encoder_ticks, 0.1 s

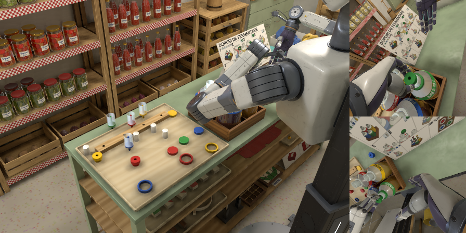R joints 72 41 -66 61 -73 98 -115, 576 -223 269, -58 75 -33, 37 -13 -92, 96, tips 15 -12 123, 21 106 124, 4 106 125, -13 107 122, -28 104 102. L joints 45 14 -56 114 23 -95 47, 491 -34 222, 0 -3 -100, -94 34 -2, 30, tips 14 -23 124, 23 -69 126, 5 -66 125, -10 -43 56, -22 -41 51. Torso joints 768. Base. Camera -549 753 963, 74 -30 -61, -37 -93 0
2867,2519,1298,2744,1219,3162,738,96,15,-12,123,21,106,124,4,106,125,-13,107,122,-28,104,102,2565,2208,1407,3348,2309,962,2586,30,14,-23,124,23,-69,126,5,-66,125,-10,-43,56,-22,-41,51,768,0,0,2048

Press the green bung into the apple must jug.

2868,2517,1298,2740,1218,3163,737,96,15,-12,123,21,106,124,4,106,125,-13,107,122,-28,104,102,2560,2209,1403,3344,2305,969,2585,15,19,-62,108,20,-45,117,5,-47,116,-11,-43,56,-21,-41,51,768,0,0,2048
